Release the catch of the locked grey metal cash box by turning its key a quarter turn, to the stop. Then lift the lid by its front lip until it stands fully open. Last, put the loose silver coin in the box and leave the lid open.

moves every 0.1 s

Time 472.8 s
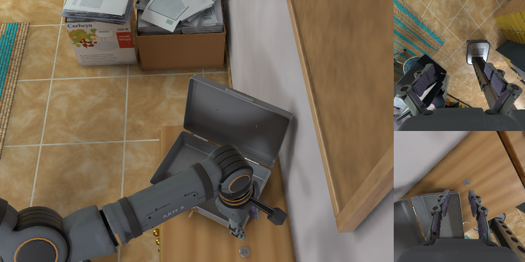C558 R527726333521597491441505419042e442661303 L338645475500600500575500434106e271563435

R503550474489504499500
R503543483494502499500
R503533489
R501519495
hold
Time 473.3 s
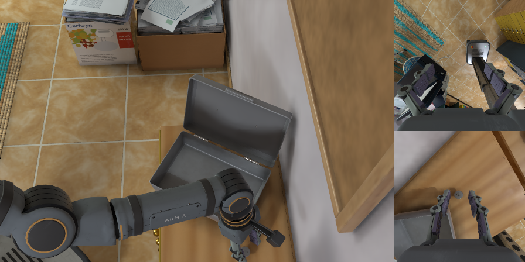C558 R529742327521596483439500421042e442664313 L338645475500600500575500434106e271563435

hold
hold
hold
hold
R499503500500500500494
R500508500
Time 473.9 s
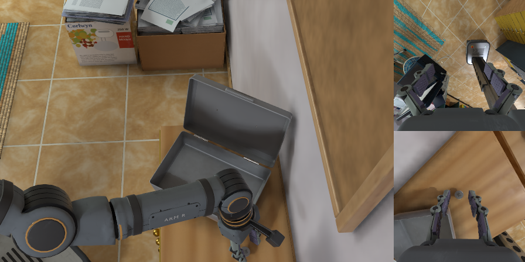C558 R529742327522596483439500420042e442664313 L338645475500600500575500434106e271563435

R500511500
R500511499
R499510499
R499509500
R499506500
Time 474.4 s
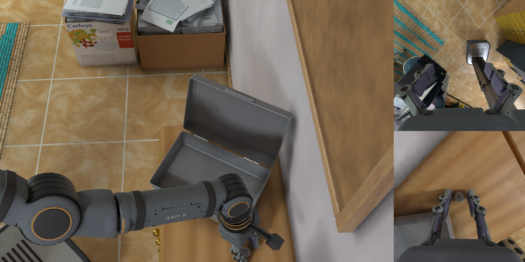C558 R530747327522596483439500420036e443663318 L338645475500600500575500434106e271563435

R499504500
hold
hold
hold
R499502499500500500490
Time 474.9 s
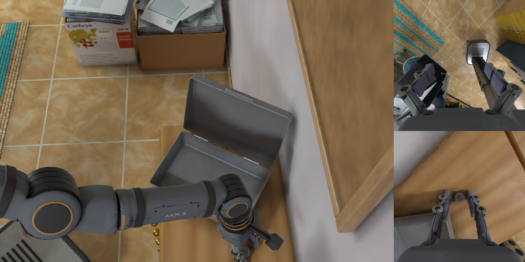C558 R530748327522596483439500420037e444662319 L338645475500600500575500434106e271563435

R499502499500500500490
R499502499500500500490
hold
R498502498500501500490
R498502498500501500490
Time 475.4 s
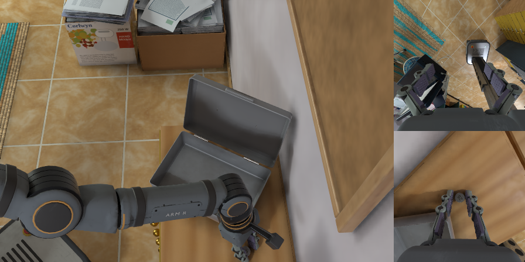C558 R530748327522596483439500420028e444662320 L338645475500600500575500434106e271563435

hold
hold
R498501498
R498494498
R498485498500500500492
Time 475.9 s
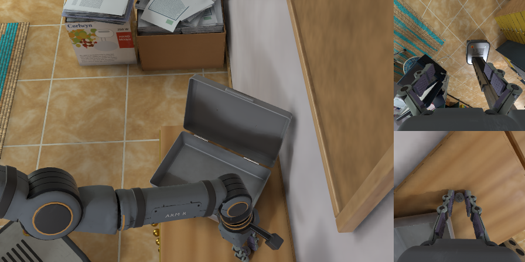C558 R530748327522596483439500421024e444662319 L338645475500600500575500434106e271563435

R499472498
R499463499
R498461499
R498465500
R498477499
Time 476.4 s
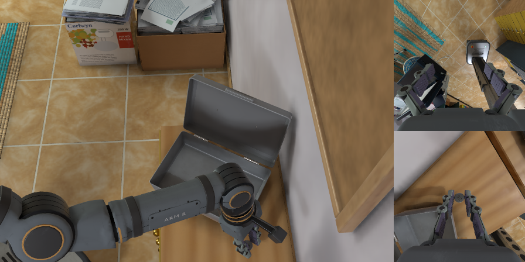C558 R530735327523596483439500421024e442663309 L338645475500600500575500434106e271563435

R499488500
hold
hold
hold
hold
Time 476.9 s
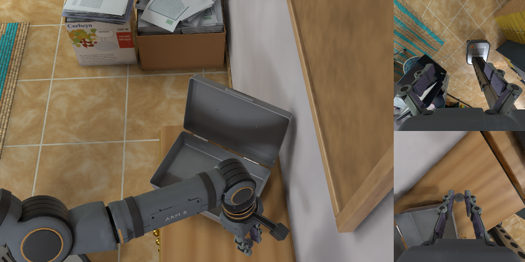C558 R530732327522596483439500421024e442663308 L338645475500600500575500434106e271563435

hold
hold
R498499499
hold
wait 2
R492491514
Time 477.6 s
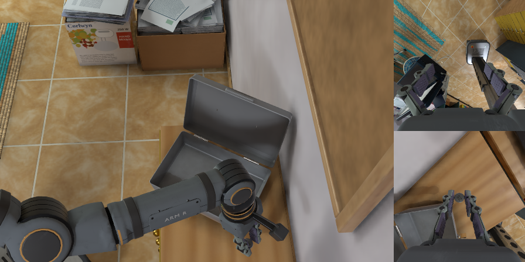C558 R530732327522596483439500421024e442663307 L338645475500600500575500434106e271563435

R486485529
R479482546
R475486553500500501500
R473495559
R473506559
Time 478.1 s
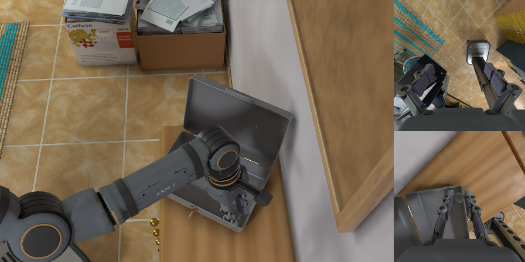C558 R522727344522596483439500421024e439667313 L338645475500600500575500434106e271563435

R476522552
R481534542
R487540527
R492538515
R495532505
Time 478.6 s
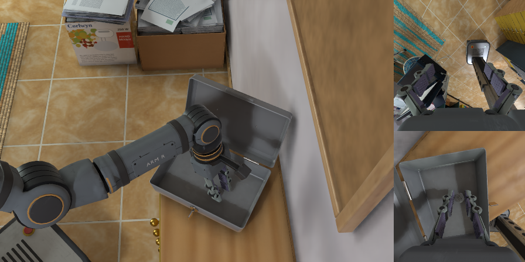C558 R514740361521596482439499421024e434672327 L338645475500600500575500434106e271563435

R498524501501499499515
R499514499501500499512
hold
hold
hold
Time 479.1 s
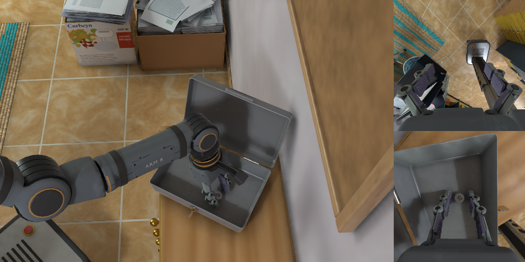C558 R514747361522596483439500421036e434672330 L338645475500600500575500434106e271563435

hold
hold
R499486498
R498472497500500500534
R497456494
R495449490
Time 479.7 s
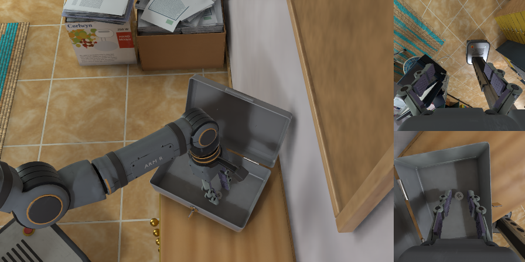C558 R514740361522596483439500421036e434672326 L338645475500600500575500434106e271563435

R492445484
R489446479
R486452474
R485460471
R485469470
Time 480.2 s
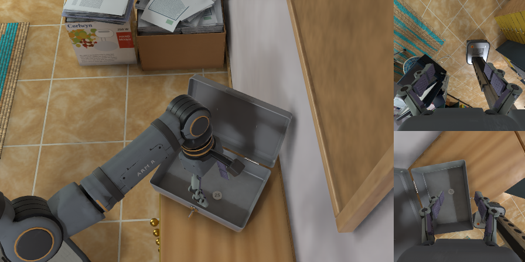C558 R510719352523596484439501421070e435670309 L338645475500600500575500434106e271563435

R486477473
R490486481
R494493490500500501500
hold
hold
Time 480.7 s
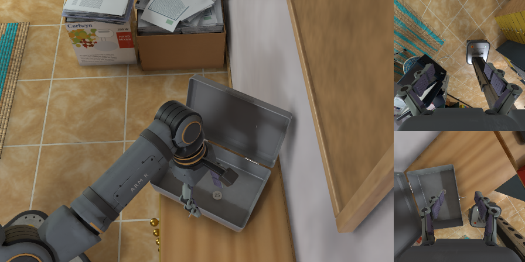C558 R506713345522596484439501421070e436666298 L338645475500600500575500434106e271563435

hold
hold
hold
hold
hold
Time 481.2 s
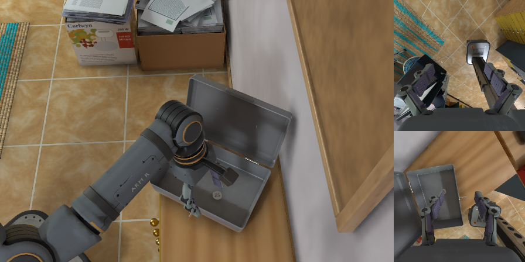C558 R506713345522596484439500421070e436666298 L338645475500600500575500434106e271563435

hold
hold
hold
hold
hold
